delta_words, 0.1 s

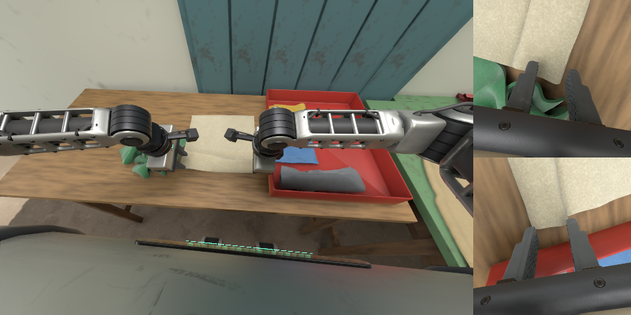R 62 415 246, -4 97 25, 6 -25 97, 32. L -168 415 251, 11 97 24, -4 24 -97, 32. Base. Head 5 58. Camera 1270, 0 85 53, 100 0 0

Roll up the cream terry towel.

R left 5 down 6 near 3 tipaway 1 cw 1 tipright 1 open 5 L right 1 down 5 away 3 tipnear 1 tipleft 1 open 14 B500500500
